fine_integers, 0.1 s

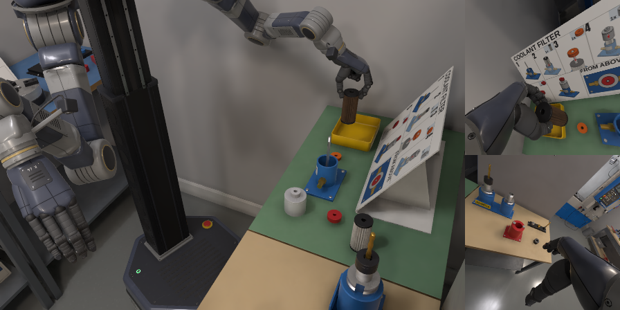R 443 -392 329, 0 0 -100, 100 0 0, 96, tips 15 -12 123, 21 106 124, 4 106 125, -13 107 122, -28 104 102. L 420 439 222, 0 0 -100, -67 -74 1, 36, tips 15 -20 124, 25 -71 125, 6 -71 125, -10 -42 56, -22 -42 51. Base. Camera 992 -455 838, -62 47 -63, 65 76 -7
44258,-39213,32943,-22200,-22189,6,9600,1496,-1195,12309,2111,10564,12424,395,10617,12530,-1254,10667,12163,-2815,10435,10223,42028,43869,22193,29267,-11278,-42,3555,1500,-2036,12407,2463,-7128,12516,644,-7054,12495,-1037,-4240,5604,-2184,-4157,5066,0,0,0

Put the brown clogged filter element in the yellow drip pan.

44247,-39220,32971,-22193,-22182,-4,9600,1493,-1193,12310,2112,10562,12425,394,10616,12531,-1256,10666,12164,-2816,10434,10224,40629,48587,19729,29591,-10377,-53,2058,1657,-4132,11908,2289,-5978,12242,619,-6023,12170,-1061,-4263,5578,-2146,-4156,5059,5,-10,0
